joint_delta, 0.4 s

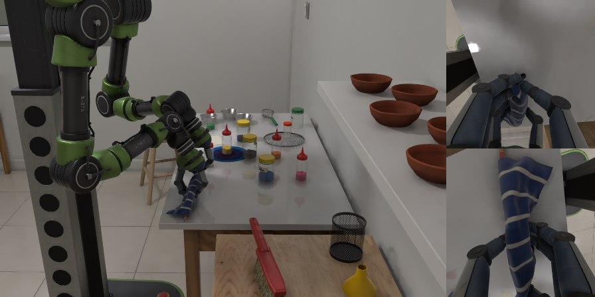R joints -56 -16 117 -36 -84 -116, 302 -5 33, -1 -1 -100, -99 17 1, 9, tips 0 -13 145, 12 14 146, -12 13 146. L joints -37 -26 131 -19 -69 -151, 317 81 76, 1 -1 -100, 99 -16 1, 0, tips 0 7 143, 12 -8 146, -12 -8 145. Torso joints 618. Base. Camera 507 -1347 728, -7 93 -37, 100 7 -1

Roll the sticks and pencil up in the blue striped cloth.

R491516473488487497499t500500500i500500500m500500500 L530489486530538490500t500498499i500501499m500501499 B500500500
